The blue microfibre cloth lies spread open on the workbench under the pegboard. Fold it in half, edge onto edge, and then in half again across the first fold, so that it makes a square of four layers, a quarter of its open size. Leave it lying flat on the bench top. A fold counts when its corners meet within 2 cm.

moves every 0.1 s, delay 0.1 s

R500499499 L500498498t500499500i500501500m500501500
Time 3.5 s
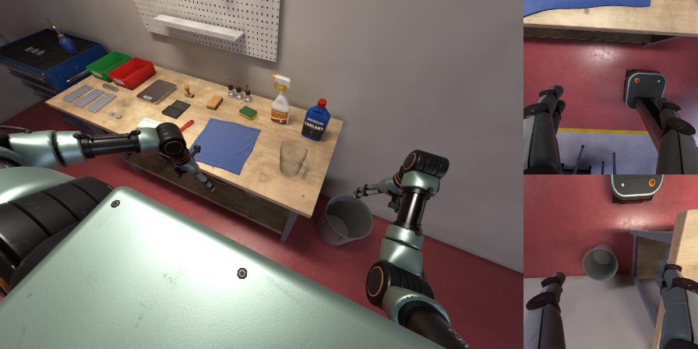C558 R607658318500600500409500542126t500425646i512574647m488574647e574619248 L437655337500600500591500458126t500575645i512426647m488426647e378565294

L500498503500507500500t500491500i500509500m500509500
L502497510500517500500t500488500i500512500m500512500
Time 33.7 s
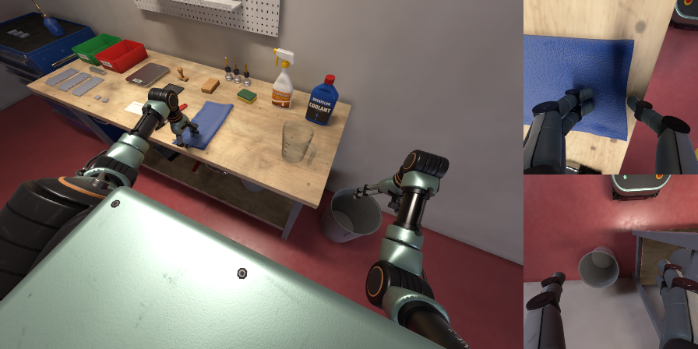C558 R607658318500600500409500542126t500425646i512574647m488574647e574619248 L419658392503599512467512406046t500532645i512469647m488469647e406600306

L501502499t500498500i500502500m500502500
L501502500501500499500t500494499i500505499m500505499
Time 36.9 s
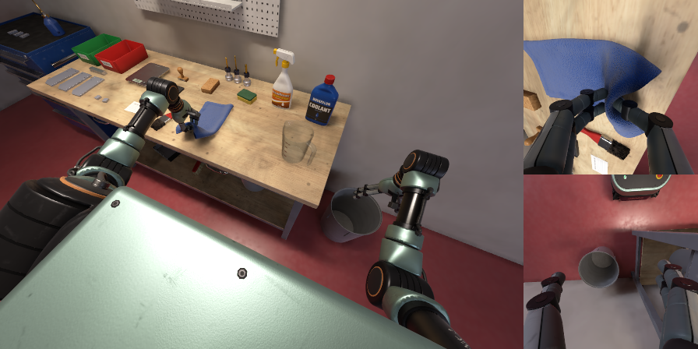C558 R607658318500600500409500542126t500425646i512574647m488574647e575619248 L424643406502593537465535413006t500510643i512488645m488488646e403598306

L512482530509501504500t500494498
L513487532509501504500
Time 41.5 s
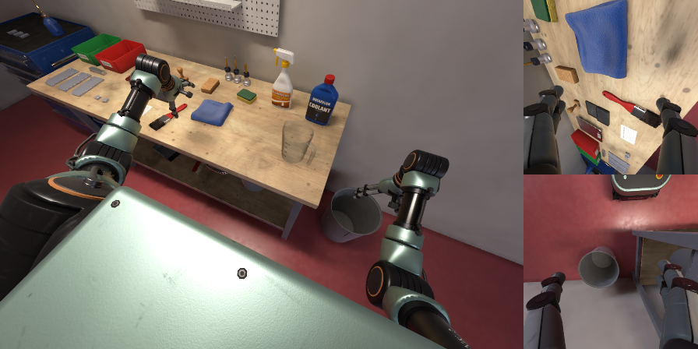C558 R607658318500600500409500542126t500425646i512574647m488574647e574619248 L416625420495584554460548422126t500575645i512426646m488426646e404593312

L498498498
hold
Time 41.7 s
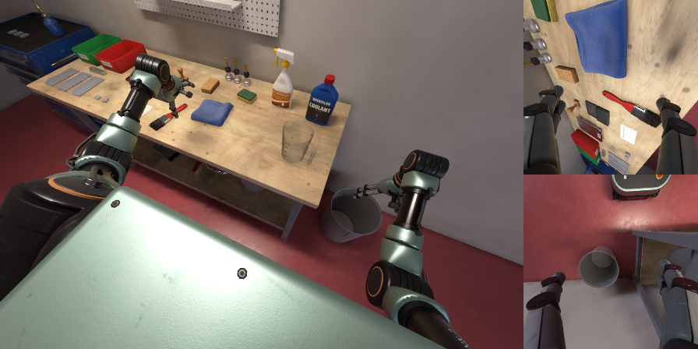C558 R607658318500600500409500542126t500425646i512574647m488574647e574619248 L416625420495584554460548422126t500575645i512426646m488426646e404593312

hold
hold
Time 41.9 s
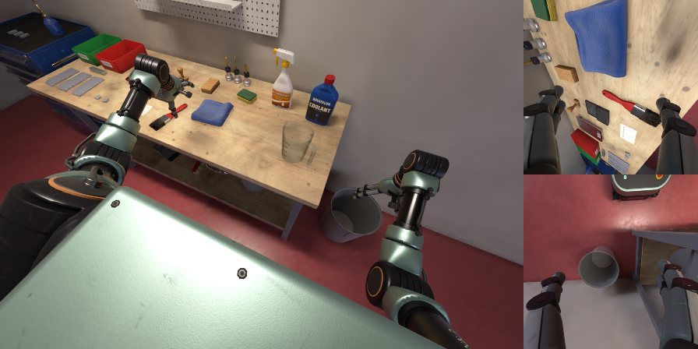C558 R607658318500600500409500542126t500425646i512574647m488574647e574619248 L415625420495584554460548422126t500575645i512426646m488426646e404593312

hold
hold
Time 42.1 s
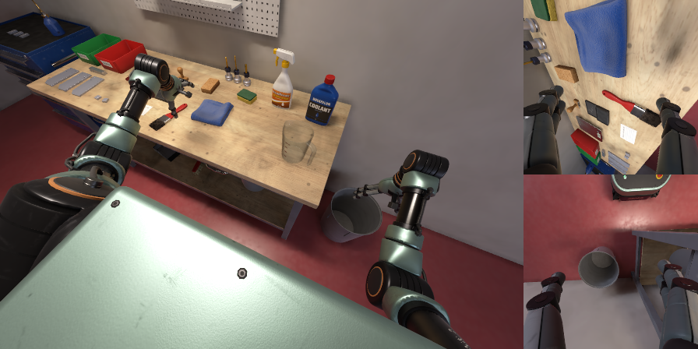C558 R607658318500600500409500542126t500425646i512574647m488574647e574619248 L415625420495584554460548422126t500575645i512426646m488426646e404593312

hold
hold
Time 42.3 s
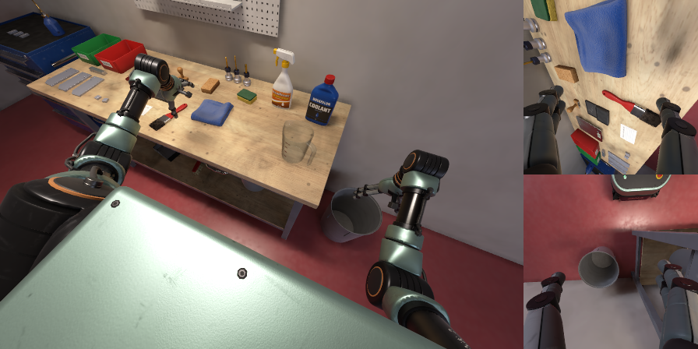C558 R607658318500600500409500542126t500425646i512574647m488574647e574619248 L415625420495584554460548422126t500575645i512426646m488426646e404593312

hold
hold
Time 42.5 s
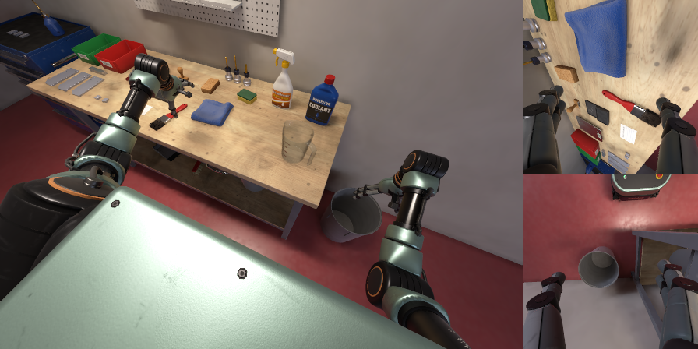C558 R607658318500600500409500542126t500425646i512574647m488574647e574619248 L415625420495584554460548422126t500575645i512426646m488426646e404593312

done
